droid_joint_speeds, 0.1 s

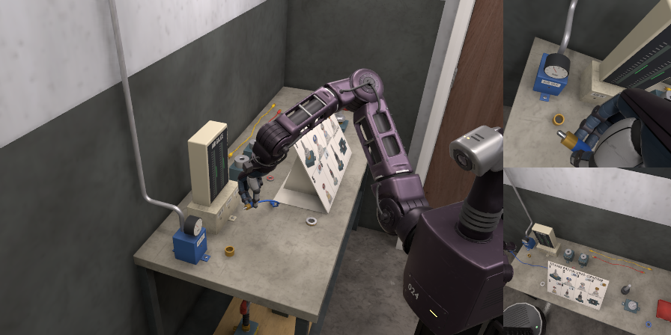R joints 6 135 -7 117 -71 70 -84, 364 -372 226, -2 29 -96, 30 -91 -28, 8, tips 12 29 104, 19 50 105, 5 50 104, -8 36 47, -18 35 43. Torso joints 605. Base. Camera 678 410 878, -31 -78 -54, -93 37 1

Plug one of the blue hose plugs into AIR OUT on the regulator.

[0.00, 0.00, 0.00, 0.00, 0.00, 0.00, 0.00, 1.00, 0.000, 0.000, 0.000, 0.000, 0.000, 0.000, 0.000, 0.000, 0.000, 0.000, 0.000, 0.000, 0.000, 0.000, 0.000, 0.000, 0.000, 0.000, 0.00]
